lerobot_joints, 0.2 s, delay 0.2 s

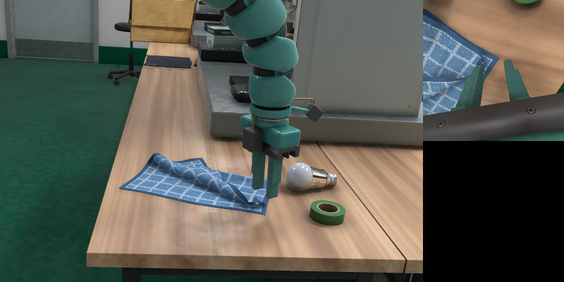R joints 52 34 -13 -11 7 -19 -12, 645 -546 52, 3 -2 -100, -29 -96 1, 30. Torso joints 660. Camera -44 -985 421, 73 60 -34, 66 -75 7
{"j1.pos": 51.8, "j2.pos": 34.4, "j3.pos": -13.4, "j4.pos": -11.0, "j5.pos": 6.5, "j6.pos": -18.5, "j7.pos": -12.0, "grip.pos": 28, "t1.pos": 659.7}

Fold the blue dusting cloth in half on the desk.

{"j1.pos": 59.1, "j2.pos": 35.4, "j3.pos": -25.0, "j4.pos": -10.7, "j5.pos": 13.7, "j6.pos": -17.9, "j7.pos": 21.0, "grip.pos": 25, "t1.pos": 660.4}
